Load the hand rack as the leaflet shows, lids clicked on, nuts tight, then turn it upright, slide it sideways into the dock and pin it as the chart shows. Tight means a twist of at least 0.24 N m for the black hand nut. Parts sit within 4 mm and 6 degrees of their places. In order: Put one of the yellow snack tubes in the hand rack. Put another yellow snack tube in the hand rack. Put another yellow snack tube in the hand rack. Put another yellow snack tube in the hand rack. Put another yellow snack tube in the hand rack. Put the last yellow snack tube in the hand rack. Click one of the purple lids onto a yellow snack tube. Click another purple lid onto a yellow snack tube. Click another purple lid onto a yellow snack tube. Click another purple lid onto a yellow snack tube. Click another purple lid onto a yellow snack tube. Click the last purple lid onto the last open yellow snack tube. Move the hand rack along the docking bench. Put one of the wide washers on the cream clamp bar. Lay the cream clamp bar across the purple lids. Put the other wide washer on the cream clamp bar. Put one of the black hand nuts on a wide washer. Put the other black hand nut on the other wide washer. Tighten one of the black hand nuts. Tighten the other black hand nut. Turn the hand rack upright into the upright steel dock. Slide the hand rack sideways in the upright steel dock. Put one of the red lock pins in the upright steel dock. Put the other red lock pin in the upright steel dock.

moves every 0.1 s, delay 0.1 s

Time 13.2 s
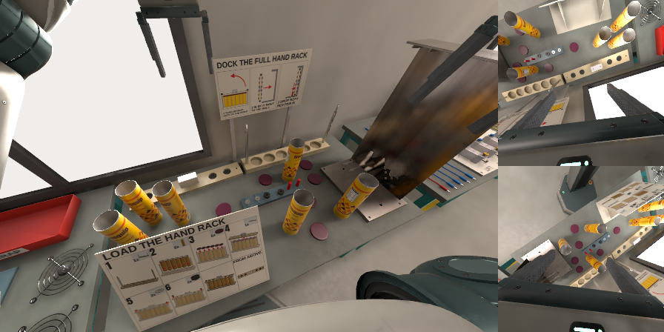C547 R600548328469595504412469535128e657518256 L453544387500600500402500480128e414506317

R489523495495507508500e509535509
R485523496495506508500e508537512
R482522497495505508500e506538517
R479520497495503507500e505538519
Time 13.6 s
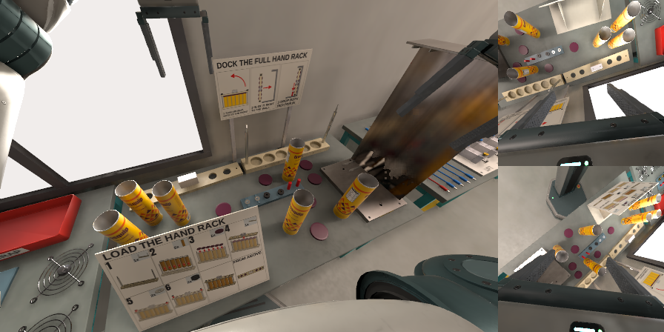C547 R597555328461592502417464543128e659527258 L453544387500600500402500480128e414507317

R476519498495502506500e503538524
R472517499495502506500e501535526
R469515499495501505500e499533530
R467513499495500504500e496529533
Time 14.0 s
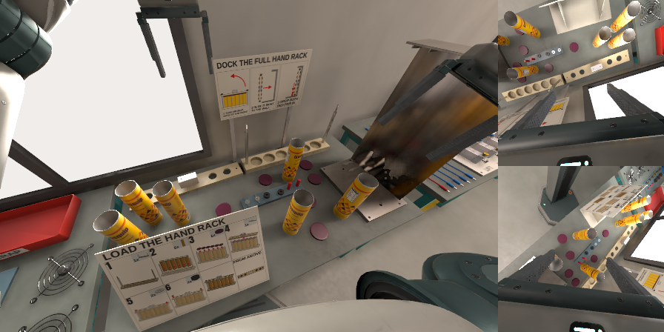C547 R589562328454589499421460547128e661538263 L453544387500600500402500480128e414506317

R466511499495499503500e494526536
R465509499495499502500e492522537
R464507499496498501500e490517538 Le504500502
R464504498497498500500e487513538
